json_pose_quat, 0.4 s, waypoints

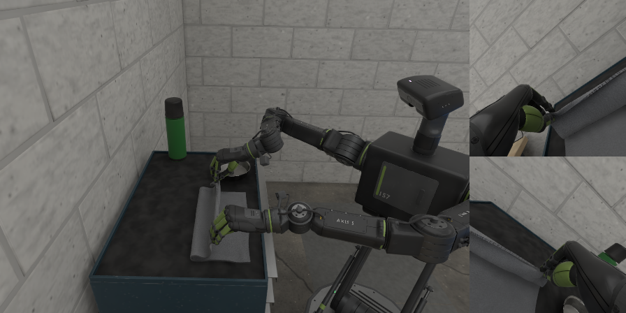R 459 -473 88, 28 -27 -92, 65 -65 39, 0, tips 11 46 124, 23 51 126, 7 53 127, -13 47 122, -28 49 109. L 637 -280 90, 49 -48 -73, -52 51 -69, 0, tips 16 -41 125, 23 -55 127, 2 -48 127, -13 -47 122, -28 -49 109. Camera 1040 188 673, -61 -62 -49, -72 70 2
{"right": {"position": [0.459, -0.473, 0.088], "rotation": [0.182, 0.906, 0.374, 0.078], "gripper": 0.000, "thumb": [0.011, 0.046, 0.124], "index": [0.023, 0.051, 0.126], "middle": [0.007, 0.053, 0.127], "ring": [-0.013, 0.047, 0.122], "little": [-0.028, 0.049, 0.109]}, "left": {"position": [0.637, -0.280, 0.090], "rotation": [0.141, -0.361, 0.856, -0.342], "gripper": 0.000, "thumb": [0.016, -0.041, 0.125], "index": [0.023, -0.055, 0.127], "middle": [0.002, -0.048, 0.127], "ring": [-0.013, -0.047, 0.122], "little": [-0.028, -0.049, 0.109]}}

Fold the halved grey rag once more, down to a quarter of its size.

{"right": {"position": [0.433, -0.446, 0.062], "rotation": [0.177, 0.907, 0.374, 0.073], "thumb": [0.020, 0.079, 0.105], "index": [0.018, 0.029, 0.116], "middle": [0.005, 0.040, 0.120]}, "left": {"position": [0.614, -0.255, 0.062], "rotation": [0.109, -0.373, 0.881, -0.269], "thumb": [0.020, -0.076, 0.106], "index": [0.019, -0.032, 0.116], "middle": [0.005, -0.036, 0.120]}}
